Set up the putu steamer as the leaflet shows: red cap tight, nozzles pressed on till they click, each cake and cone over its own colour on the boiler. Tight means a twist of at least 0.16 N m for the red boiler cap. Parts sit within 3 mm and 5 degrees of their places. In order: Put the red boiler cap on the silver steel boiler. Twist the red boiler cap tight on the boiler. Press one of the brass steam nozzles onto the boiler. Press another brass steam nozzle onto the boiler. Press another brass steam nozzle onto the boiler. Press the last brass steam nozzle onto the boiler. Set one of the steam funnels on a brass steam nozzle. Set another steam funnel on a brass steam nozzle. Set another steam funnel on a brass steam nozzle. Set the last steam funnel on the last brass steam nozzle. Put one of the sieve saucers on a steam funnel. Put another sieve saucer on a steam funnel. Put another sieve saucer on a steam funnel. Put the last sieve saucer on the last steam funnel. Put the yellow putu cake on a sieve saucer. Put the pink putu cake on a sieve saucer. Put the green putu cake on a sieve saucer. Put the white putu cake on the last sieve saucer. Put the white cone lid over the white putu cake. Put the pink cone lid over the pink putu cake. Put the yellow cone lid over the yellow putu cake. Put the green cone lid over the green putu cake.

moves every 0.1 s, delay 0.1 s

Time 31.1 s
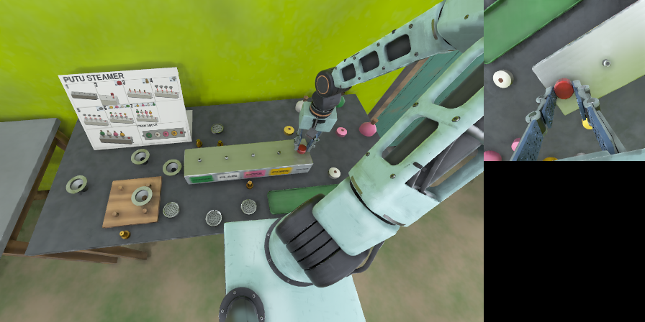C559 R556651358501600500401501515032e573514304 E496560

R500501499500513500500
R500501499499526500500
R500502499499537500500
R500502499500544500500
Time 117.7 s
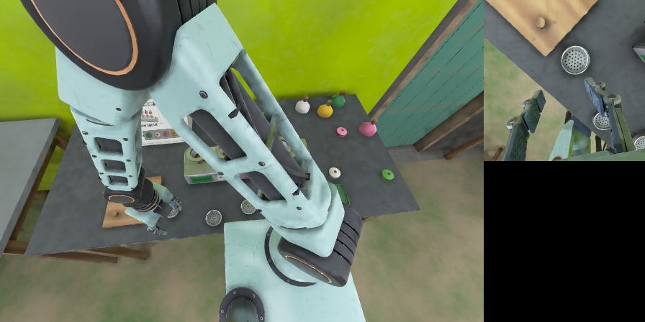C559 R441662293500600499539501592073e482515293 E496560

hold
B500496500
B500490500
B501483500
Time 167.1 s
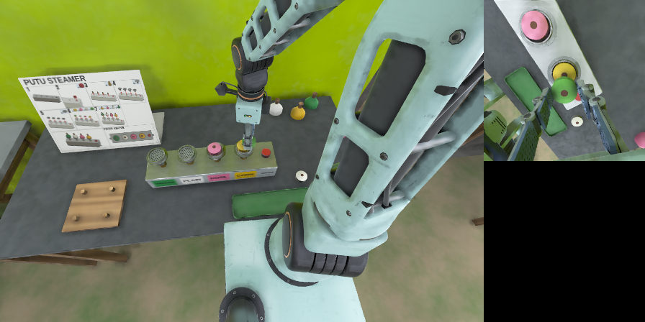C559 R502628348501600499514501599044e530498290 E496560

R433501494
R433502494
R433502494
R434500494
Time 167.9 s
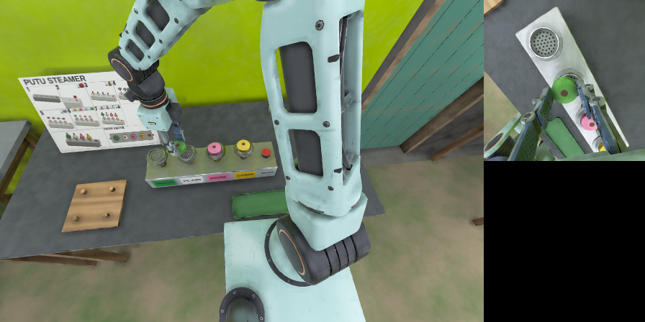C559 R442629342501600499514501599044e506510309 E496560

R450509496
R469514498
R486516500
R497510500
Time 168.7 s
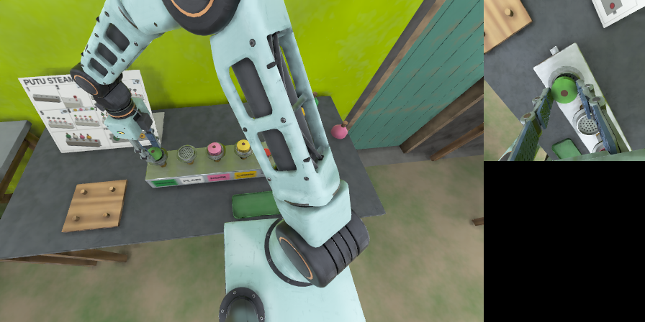C559 R427635340500600499514501599044e495517313 E496560

hold
R500500501
R500501502
R500503503
R500504502
R500504502
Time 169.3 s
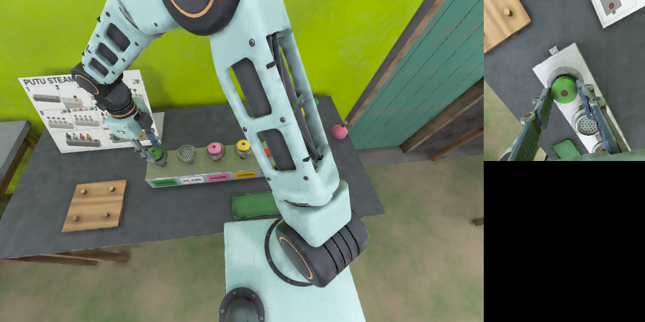C559 R427636341500600499514501599044e495518314 E496560

R500504501
R500504501
R500504500
R500504500
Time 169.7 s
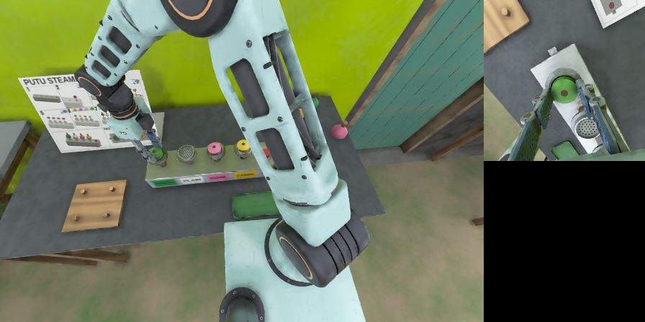C559 R427637342500600499514501599044e494518315 E496560

R500502500
R500500500
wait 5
R500500500500500500515
R500500500500500500510
hold
hold
hold
hold
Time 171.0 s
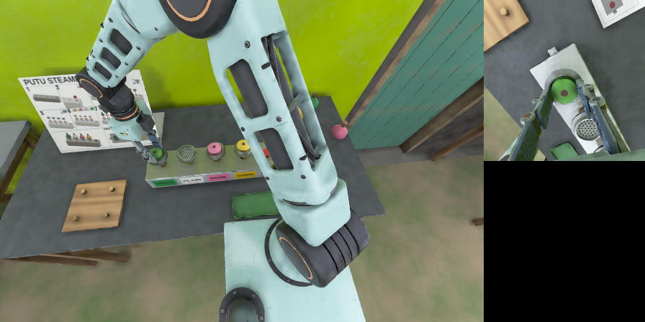C559 R427638342500600499514501599045e494519315 E496560

hold
hold
hold
R501494501
R502485501
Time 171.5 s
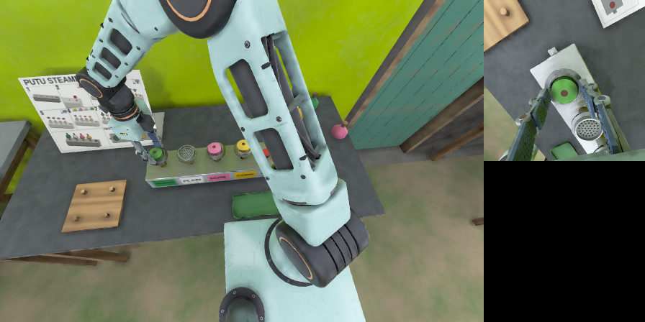C559 R427638342500600499514501599054e494518314 E496560

R513481503500502500505
R531484506500504500500
R547490509500505500500
R557496510500506500500
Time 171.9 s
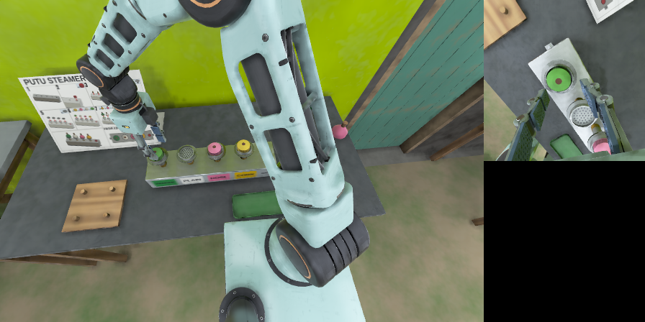C559 R436631344500600499518501598059e504511311 E496560

R561500510500507499500
R564501510500507499500
R565500509500507499500
R565498507499507500505
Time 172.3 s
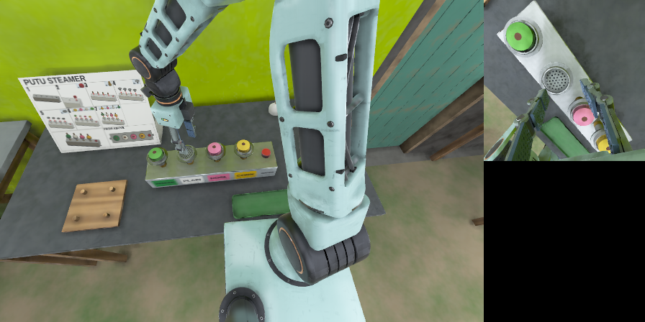C559 R459631348500600500526500596059e514506306 E496560

R564499505499507499500
R564501504500506499500
R565501502500506499500
R566500499500507499505
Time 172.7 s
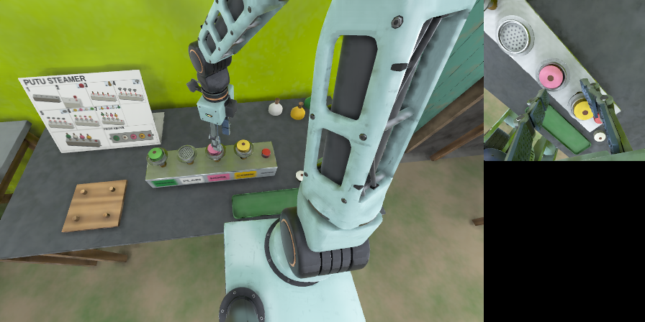C559 R490631351499600500537501593060e527500296 E496560

R566500496500506499500
R565500494500506499497
R566501491499506499500
R564503488499506499500
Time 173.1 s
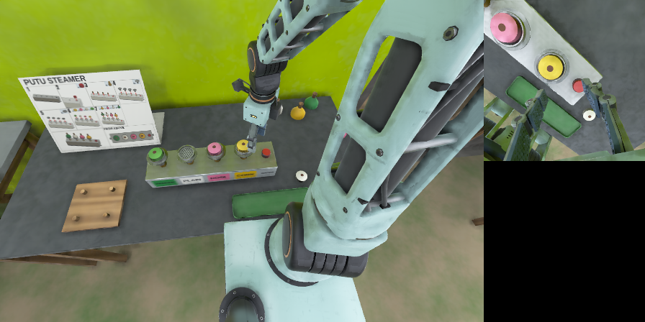C559 R519631349499600500546501589061e533498289 E496560

R562509487500506499500
R561516486500507499500
R554527486500507499500
R545540487500506499500
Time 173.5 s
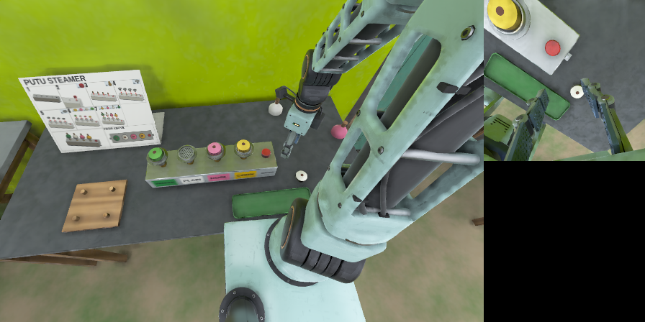C559 R546636344498600500554501584061e540498290 E496560

R531550490500505498500
R520556493500505498500
R510549497500504499500
R504536499500503499500
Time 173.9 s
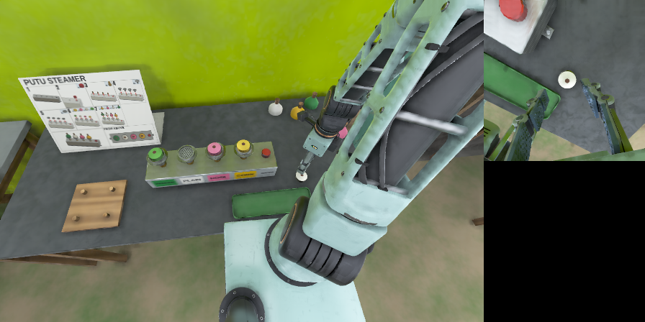C559 R558657339499600499560502580061e551508309 E496560

R501520500
R499508500
hold
hold
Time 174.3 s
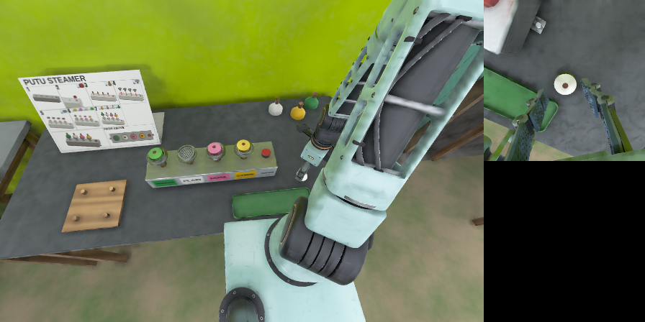C559 R558665339500600499562501579061e552511315 E496560

R501507501
R501514501
R501519500
R500519500
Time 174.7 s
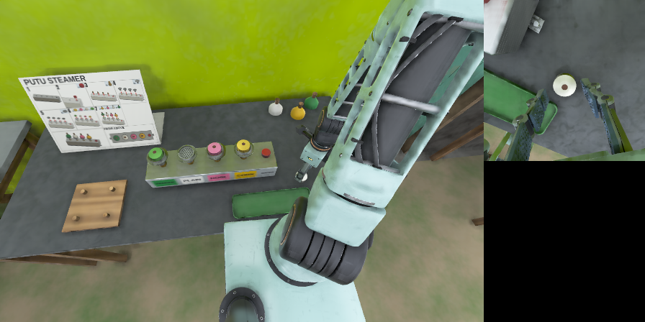C559 R559669340500600499562501579061e553515319 E496560

R500515500
R500508500500500500480
R500503500
hold
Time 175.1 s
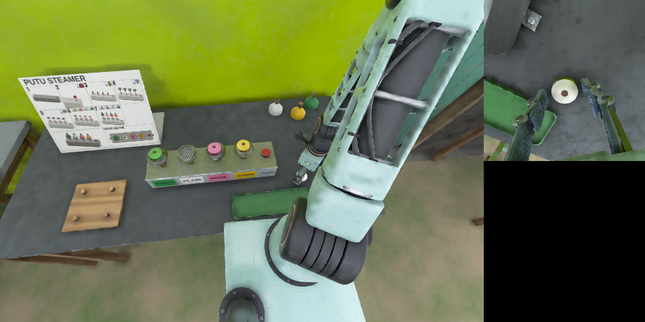C559 R559674339499600499562501579058e554518324 E496560

hold
hold
hold
R500498500
R500489500
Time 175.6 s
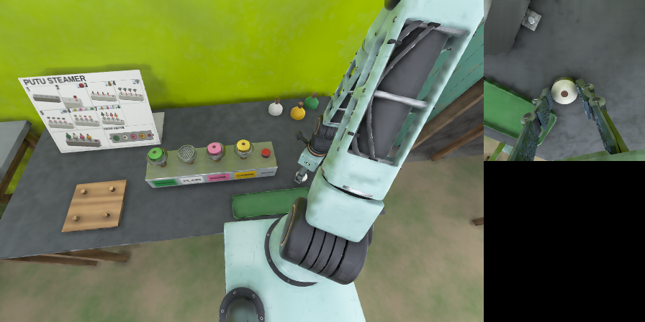C559 R559674340500600499562501579044e554518323 E496560

R499476501
R497459501
R493447502
R487441504
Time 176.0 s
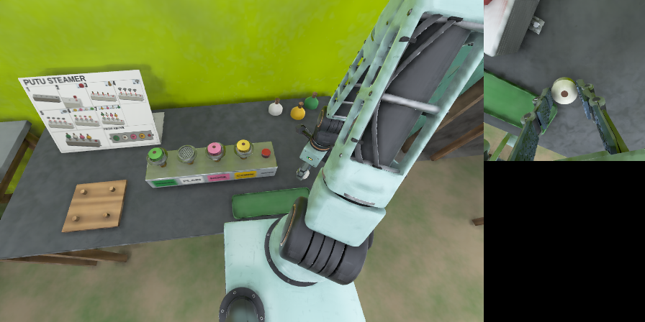C559 R558661340500600499562501579044e549507308 E496560

R480440508
R469446511
R458455514
R450469516
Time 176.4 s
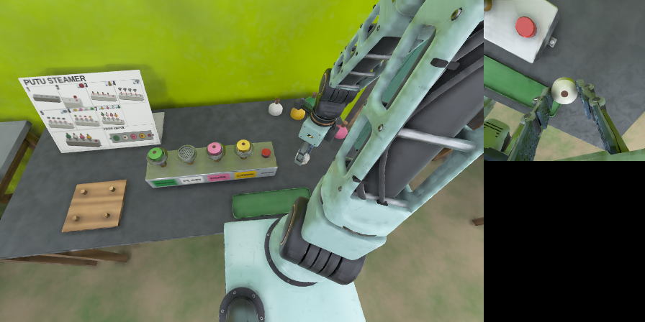C559 R548637343500600500562500579044e538498288 E496560

R443478517
R438487516
R436494514
R436498511
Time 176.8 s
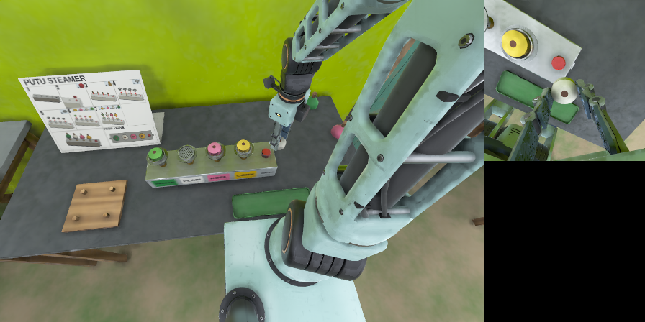C559 R523628350501600499562500579044e532498289 E496560

R437500508
R436501505
R436501502
R436501496
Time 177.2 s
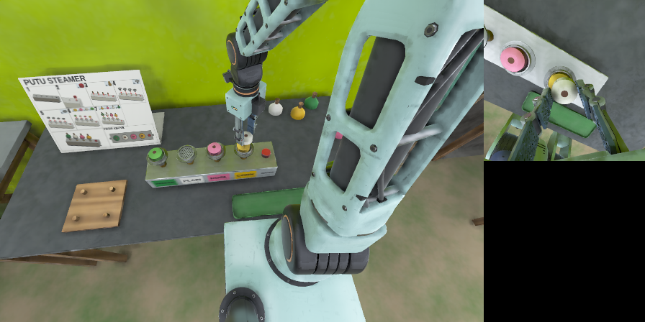C559 R499628353501600499562500578044e528499295 E496560

R436501492
R437502490
R438502488
R444505488
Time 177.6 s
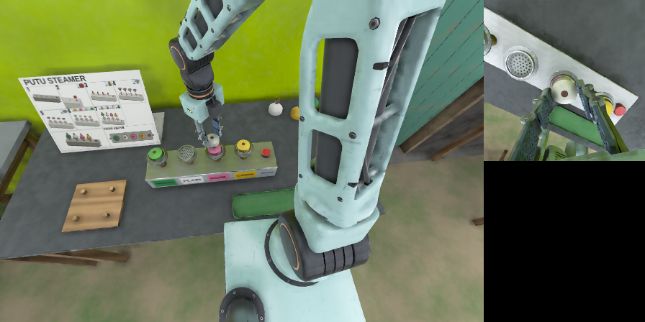C559 R468629349500600499562501579044e516504303 E496560

R454509490
R472513494
R489514497
R498509499
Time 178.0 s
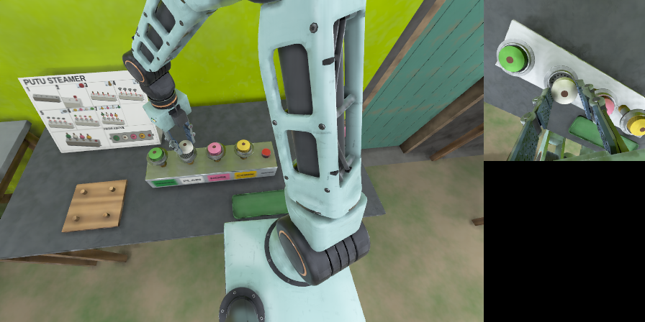C559 R452633345500600499562500579044e508508307 E496560

hold
hold
hold
hold
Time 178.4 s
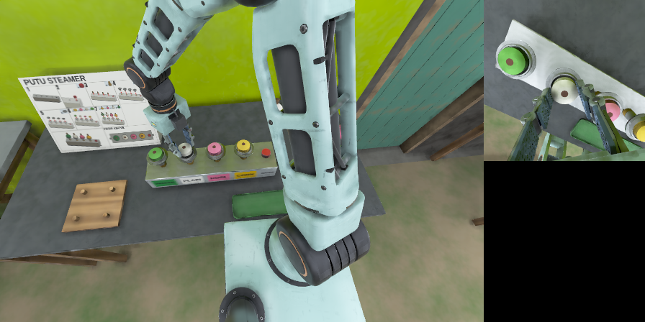C559 R452635345500600499562501579044e508508308 E496560

hold
R500501500
hold
R500503500
R500504499
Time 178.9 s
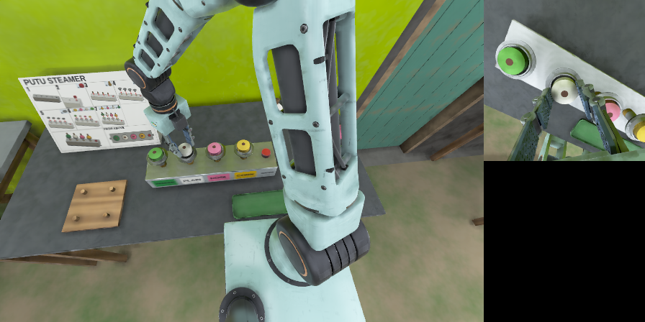C559 R452635345499600499562501579044e507509308 E496560

R500505499
R500504500
R499504500
R499504500
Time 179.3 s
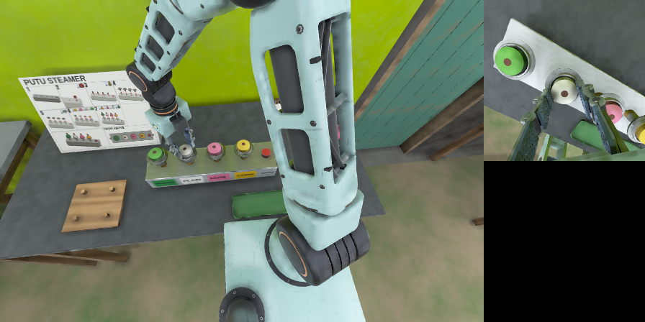C559 R452637345500600499562501579044e507509309 E496560

hold
hold
hold
hold
R500500500500500500510
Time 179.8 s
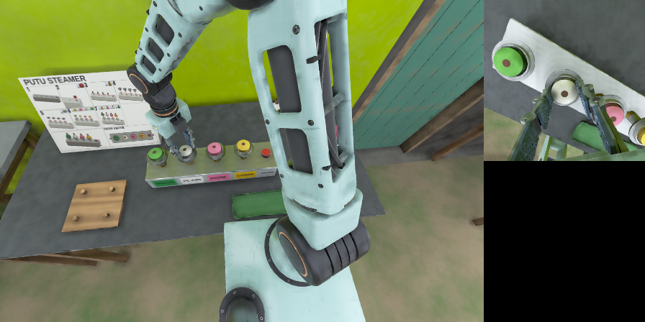C559 R451638345500600499562501579044e506510309 E496560

hold
hold
hold
R501495500
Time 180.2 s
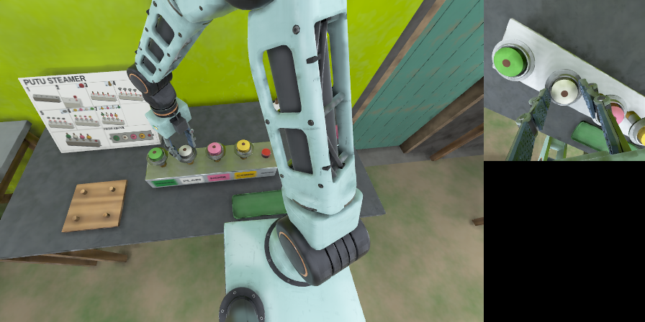C559 R451638345500600499562501579054e506510309 E496560

R501487500
R507482507
R518483519
R531489531500500500493
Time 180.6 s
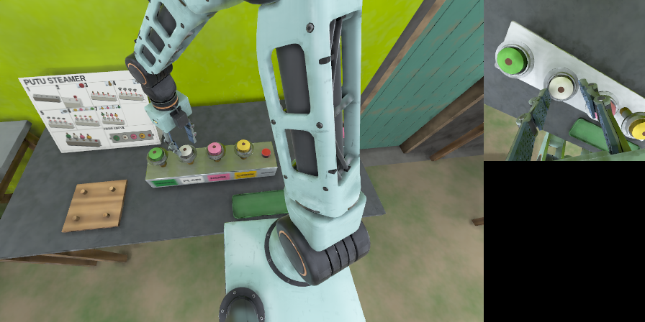C559 R455632349499600499562501579054e510507307 E496560

R539495539
R543499542500500500488
R545501542
R545500542
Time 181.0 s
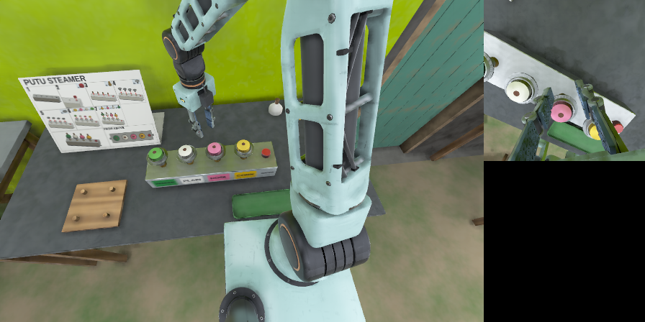C559 R473630366499600499562501579041e518508312 E496560

R547499543
R547499544
R546499543
R545499541500500499503
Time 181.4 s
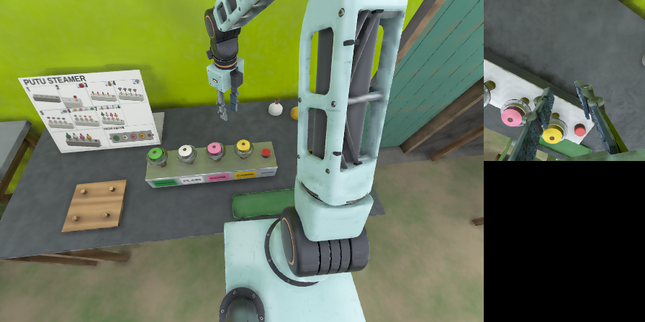C559 R493630385499600499562502579041e526512319 E496560

R544500541
R544500543
R544501544501500500496
R544502543
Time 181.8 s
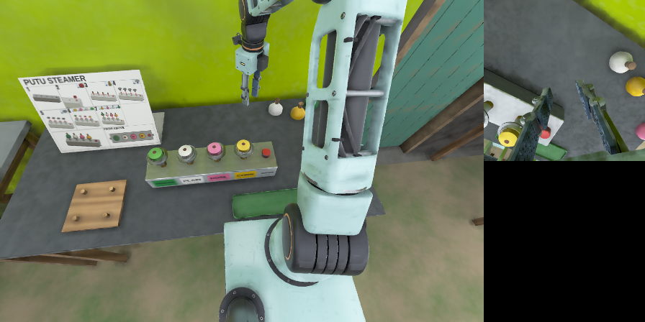C559 R512630404499600498562502579042e533520329 E496560

R545504542
R544509541
R542517540
R536527535
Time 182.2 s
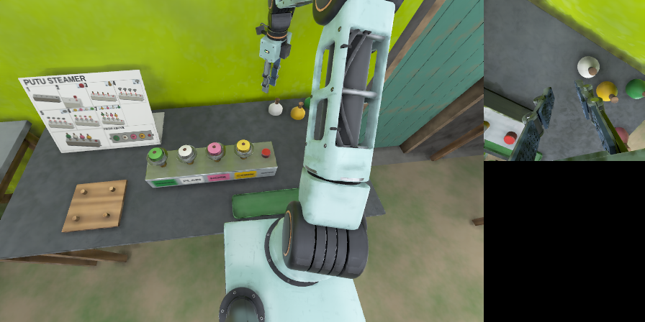C559 R528633419499600498562502579040e539529337 E496560

R529538528
R520540519
R509533510
R501520504
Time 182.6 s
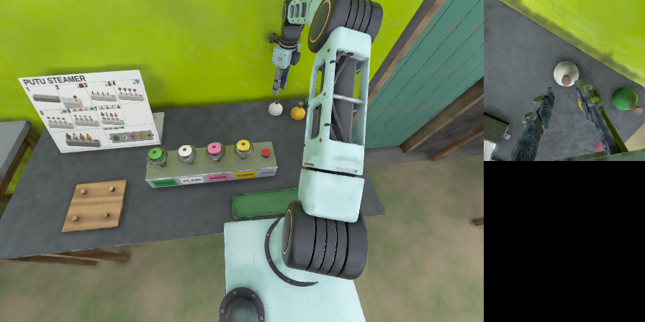C559 R540648430499600498562502579040e543546348 E496560

R499509501
R499502500
hold
hold
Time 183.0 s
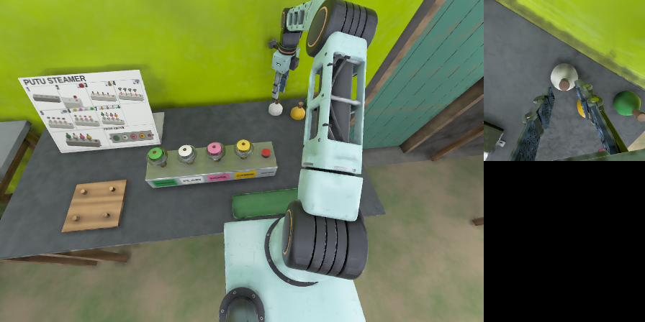C559 R540651431499600499562501579040e544549349 E496560

hold
R500508499
R501516499
R501522499
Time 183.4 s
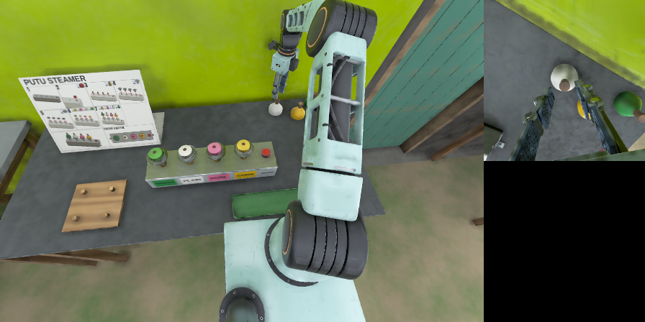C559 R540655430500600499562501579040e544550350 E496560

R501522499
R501518499
R501511500500500500477
R500505500
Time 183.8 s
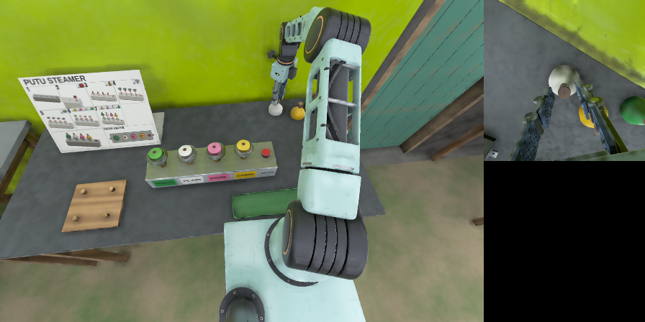C559 R540662430499600499562501579040e544554351 E496560

hold
hold
hold
hold
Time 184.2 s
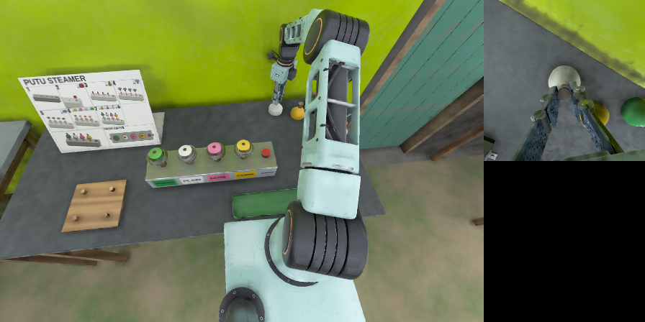C559 R540662430499600499562501579020e544554351 E496560

R500498500
R500488500
R500476500
R498459498
R495446495
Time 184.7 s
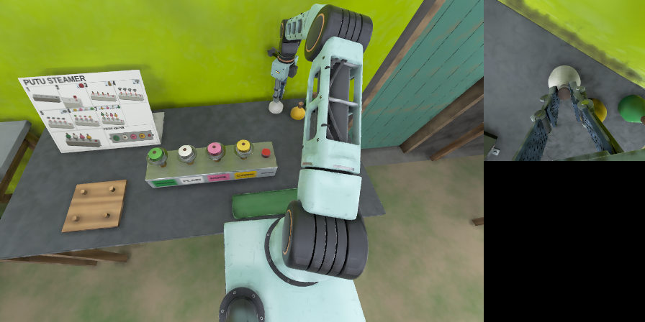C559 R540655430500600499562501579020e544549349 E496560

R489440490
R482440484
R474447477e493462475
R467454470
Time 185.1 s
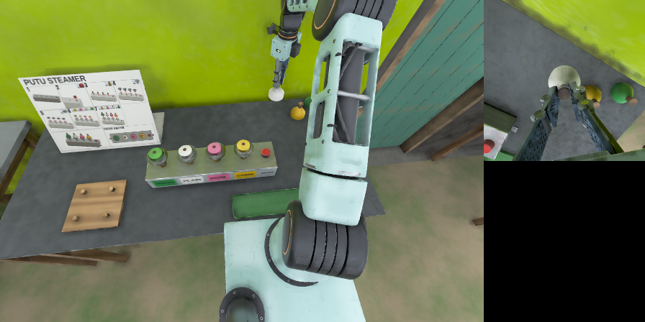C559 R534630425500600500562500579020e541532339 E496560

R462467463
R457478460
R453488457
R452495456
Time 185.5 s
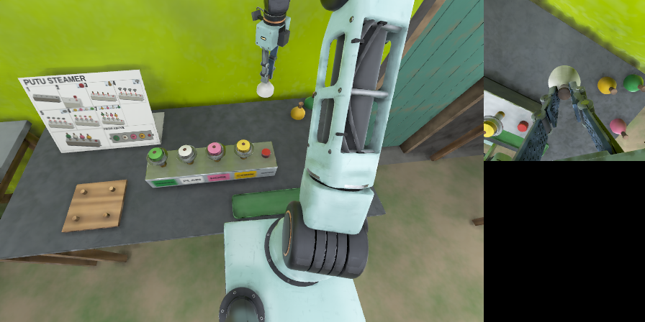C559 R517617409500600500562500579020e535517326 E496560

R452499455
R454500455
R455500456
R454499456
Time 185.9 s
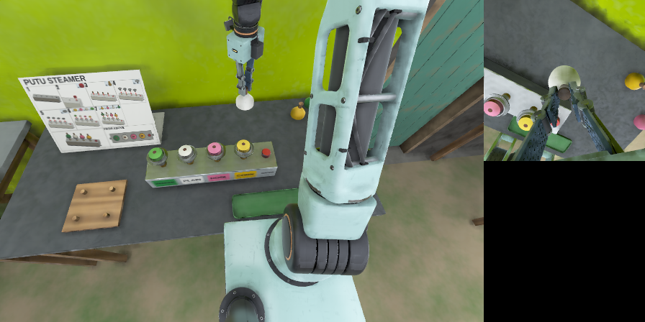C559 R497617389500600500562500579020e528509314 E496560

R453498456
R452498455
R453499455
R454500456
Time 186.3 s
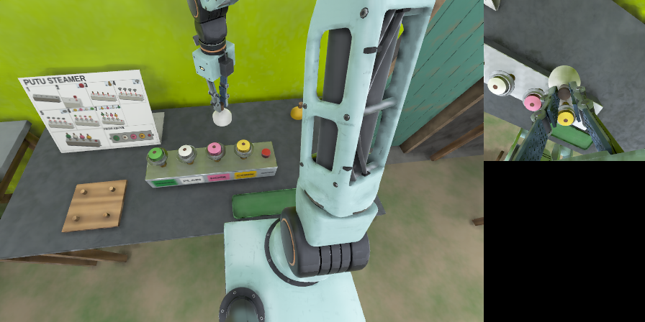C559 R477616369500600500562500579020e521504306 E496560

R454501456
R456503458
R463506463
R470508471
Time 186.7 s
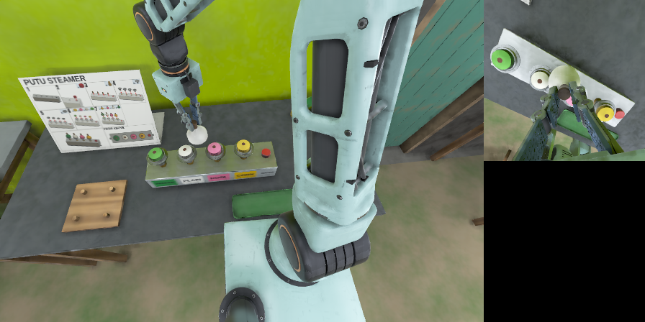C559 R460617353500600499562500579020e516503302 E496560

R483513484
R494516495
R499512500
hold
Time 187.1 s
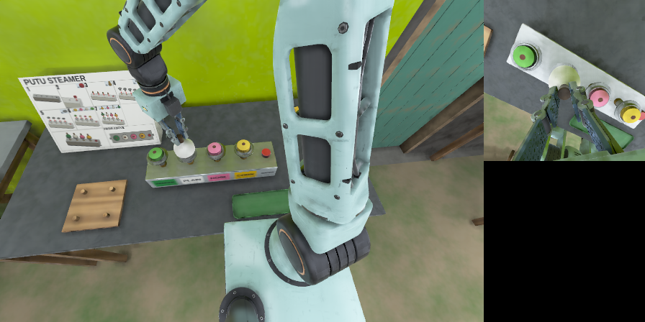C559 R452623344500600499562501579020e512505303 E496560

hold
hold
hold
R501501500
R501502500
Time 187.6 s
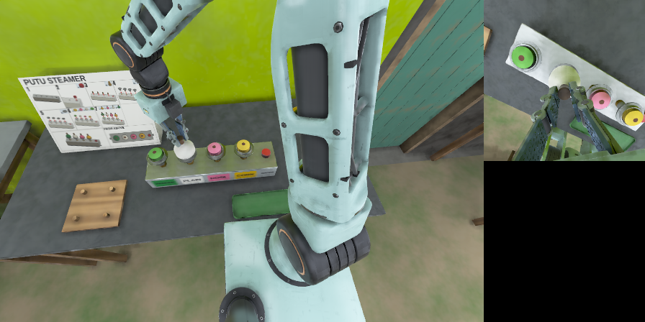C559 R452623345499600499562501579020e512505303 E496560

R500503500
R500504500
R500505499
R500505499
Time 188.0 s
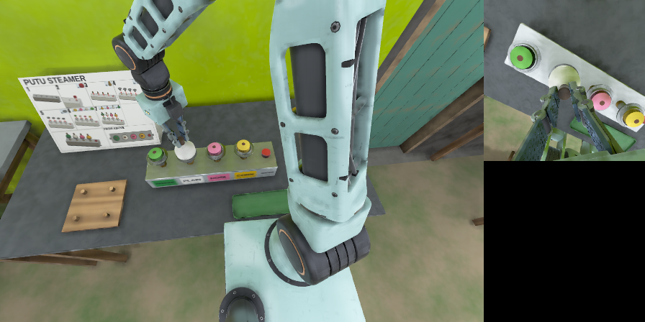C559 R452625345499600499562501579020e512505304 E496560

R500505500
R500505500
hold
hold
